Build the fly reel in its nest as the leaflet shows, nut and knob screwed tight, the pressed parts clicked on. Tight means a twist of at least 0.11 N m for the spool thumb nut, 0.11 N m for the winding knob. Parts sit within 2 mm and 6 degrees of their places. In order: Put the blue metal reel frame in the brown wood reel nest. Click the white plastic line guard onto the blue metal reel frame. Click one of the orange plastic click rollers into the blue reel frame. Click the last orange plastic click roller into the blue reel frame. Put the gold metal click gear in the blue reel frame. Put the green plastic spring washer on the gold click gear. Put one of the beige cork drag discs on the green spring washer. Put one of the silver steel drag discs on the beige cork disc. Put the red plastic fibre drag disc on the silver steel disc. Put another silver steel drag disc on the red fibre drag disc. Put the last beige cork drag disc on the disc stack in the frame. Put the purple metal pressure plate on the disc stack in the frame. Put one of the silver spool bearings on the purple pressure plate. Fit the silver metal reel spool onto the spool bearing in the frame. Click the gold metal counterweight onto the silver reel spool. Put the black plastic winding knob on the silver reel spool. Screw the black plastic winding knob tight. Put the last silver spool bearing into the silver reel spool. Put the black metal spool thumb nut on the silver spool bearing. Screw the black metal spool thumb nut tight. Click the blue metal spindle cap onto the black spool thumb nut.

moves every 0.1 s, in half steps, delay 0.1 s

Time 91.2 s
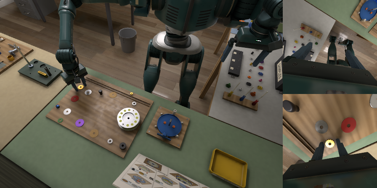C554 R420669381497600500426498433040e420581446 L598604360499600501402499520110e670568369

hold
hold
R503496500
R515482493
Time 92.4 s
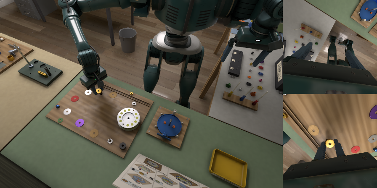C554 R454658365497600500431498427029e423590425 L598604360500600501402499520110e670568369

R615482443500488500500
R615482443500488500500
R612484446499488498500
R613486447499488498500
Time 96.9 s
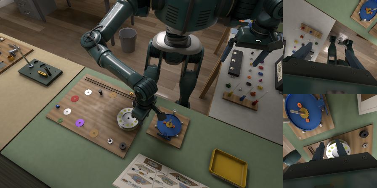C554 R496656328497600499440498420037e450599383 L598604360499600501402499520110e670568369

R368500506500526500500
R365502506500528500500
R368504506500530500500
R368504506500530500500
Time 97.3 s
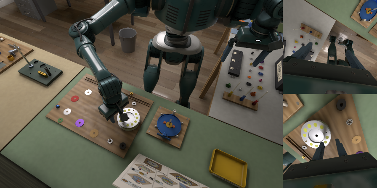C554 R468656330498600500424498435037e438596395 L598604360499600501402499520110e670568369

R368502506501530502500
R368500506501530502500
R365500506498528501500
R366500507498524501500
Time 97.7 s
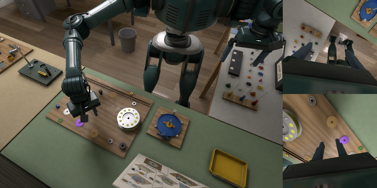C554 R439656331497600501412498453037e432594402 L598604360499600501402499520110e670568369

R372502508500522500500
R383508506500518500500
R398514504500516503500
R430520502500512503500
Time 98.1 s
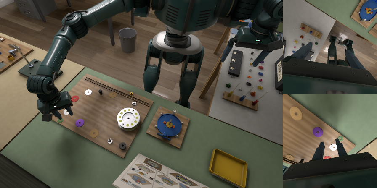C554 R414658333498600501406498467037e433593401 L598604360499600501402499520110e670568369

R462520499498508501500
R485514497
R496506498501502502500
hold
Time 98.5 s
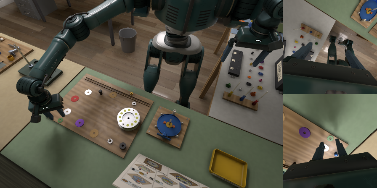C554 R409661333498600501404498471037e434594399 L598604360499600501402499520110e670568369

hold
R500518497500500500497
R498536494
R499540496
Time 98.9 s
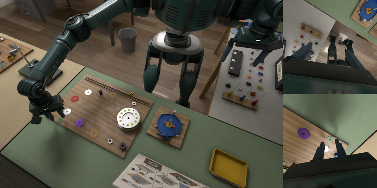C554 R409665332497600502404498471034e436595397 L598604360499600501402499520110e670568369

R499532498
R500516500
hold
hold
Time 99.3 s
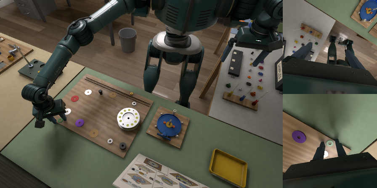C554 R409669332497600502404498471034e438597396 L598604360499600501402499520110e670568369

R500500500498500501477
hold
R498500501500500500500
hold
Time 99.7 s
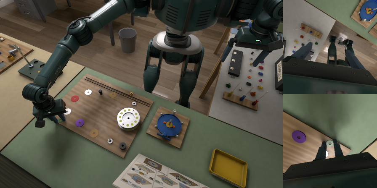C554 R409669332497600501404497471023e437597396 L598604360499600501402499520110e670568369

hold
hold
R510490499
R526472499500498500500
R553462497500494500500
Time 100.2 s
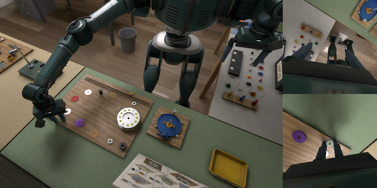C554 R410667332497600501404497471023e436596398 L598604360499600501402499520110e670568369

R584464496500490500500
R608472496502488499500
R621480496502486499500
R626484496502482499500
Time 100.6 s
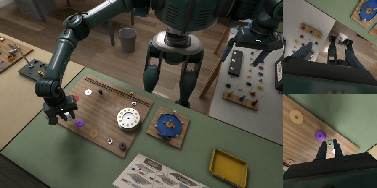C554 R429660331496600501407497463023e433595402 L598604360499600501402499520110e670568369

R632486494500478497500
R629486494500478497500
R629484497502476499500
R626484496500472500500
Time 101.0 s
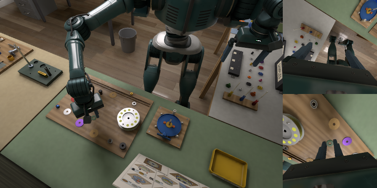C554 R457657330497600500414498449023e436596397 L598604360499600501402499520110e670568369

R628484495500470500500
R627484494500470500500
R627484494502472499500
R627484494502472499500
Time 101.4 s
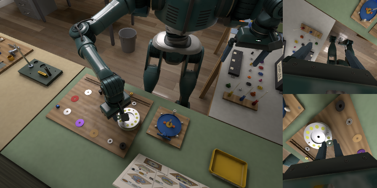C554 R484653329497600500428497431023e446597387 L598604360500600501402499520110e670568369

R625486495500474500500
R625488495499478498500
R625486495499480498500
R615488496500482500500
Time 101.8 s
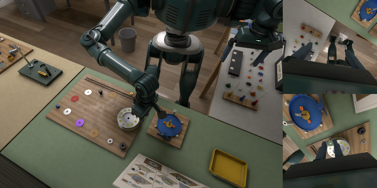C554 R511650327497600499441498419023e461598375 L598604360500600501402499520110e670568369

R604492498500484500500
R582500497499486498500
R554508498499490498500
R530510498500492500500
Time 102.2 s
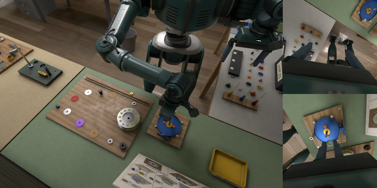C554 R531649327497600499451497413023e474597369 L598604360500600501402499520110e670568369

R510506499500496500500
hold
hold
hold
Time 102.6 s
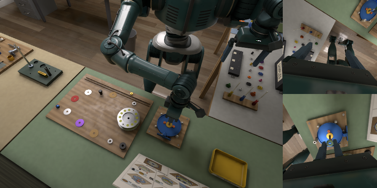C554 R533650326497600499453497412023e475598369 L598604360499600501402499520110e670568369

R502502499
R502504499
R500512500
R500520500
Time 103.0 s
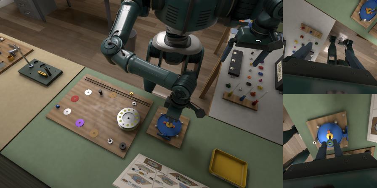C554 R533651326497600499453498412023e476598369 L598604360499600501402499520110e670568369

R500534500
R500544500
R500548500
R502546499
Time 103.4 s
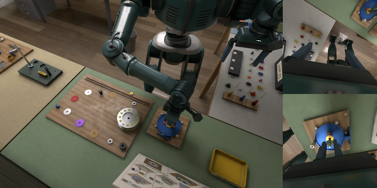C554 R533660326497600499453498412023e477602370 L598604360499600501402499520110e670568369

R500536500
R500524500
R500510500
hold
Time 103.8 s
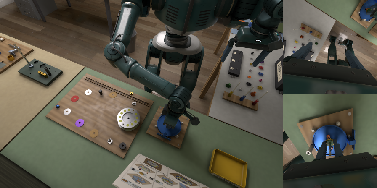C554 R533666326497600499453497412023e478604371 L598604360499600501402499520110e670568369

hold
R500500500500500500527
hold
R500498500
R500492500
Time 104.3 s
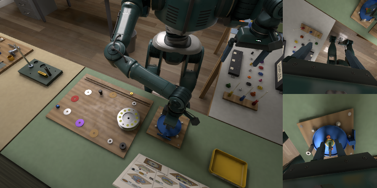C554 R533666326497600499453497412042e478604371 L598604360499600501402499520110e670568369

R496470498
R485452497
R448454495
R411466489
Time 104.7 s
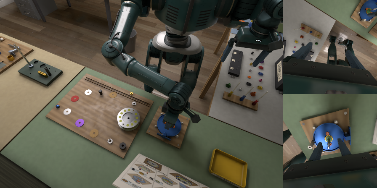C554 R528657326497600498453497412050e473600371 L598604360499600501402499520110e670568369

R385484486
R369496483
R365502485
R369502483
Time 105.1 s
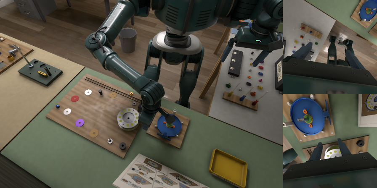C554 R501655322497600499453498412050e456597378 L598604360499600501402499520110e670568369

R365502482
R367504483
R369504483
R371504482
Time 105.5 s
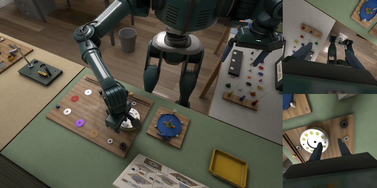C554 R472656318497600499453498412050e446595385 L598604360499600501402499520110e670568369

R383510484
R397516488
R428520491
R459522496
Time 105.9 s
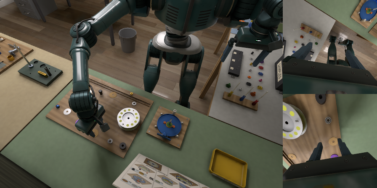C554 R450659316498600499453498412050e444594387 L598604360499600501402499520110e670568369

R485514497
hold
hold
hold
R498520501
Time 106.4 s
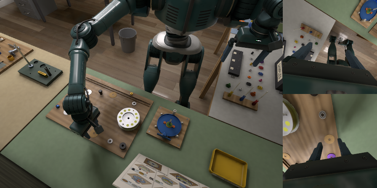C554 R448661315497600499453498412050e444595387 L598604360499600501402499520110e670568369

R495538504
R498540504
R501530502
R500516500
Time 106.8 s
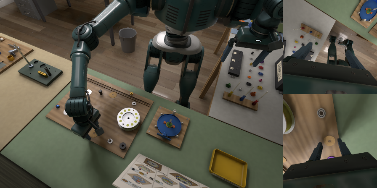C554 R448668316497600499453498412050e446598387 L598604360499600501402499520110e670568369

hold
hold
R500502500500500500477
hold
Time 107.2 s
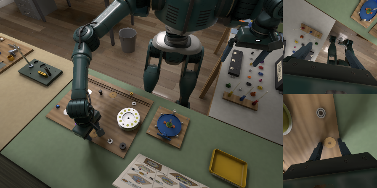C554 R448669316497600499453498412046e446598387 L598604360499600501402499520110e670568369

hold
hold
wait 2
R506488500
R514466501
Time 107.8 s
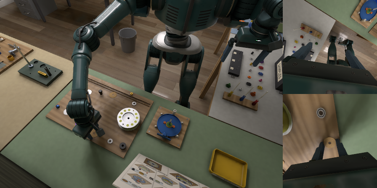C554 R448669316497600499453498412038e446598387 L598604360499600501402499520110e670568369

R539450503
R576452508
R605464512
R621472514
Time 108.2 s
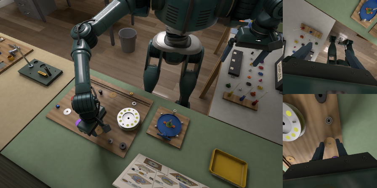C554 R460659317497600498453497412038e444595387 L598604360499600501402499520110e670568369

R628476516
R631478517
R632480515
R631480517
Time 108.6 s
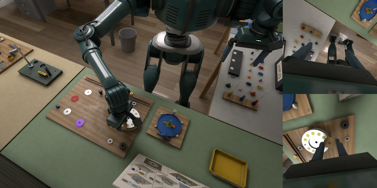C554 R488654321497600498453497412038e452596381 L598604360499600501402499520110e670568369

R628480516
R629480515
R621484514
R610488514
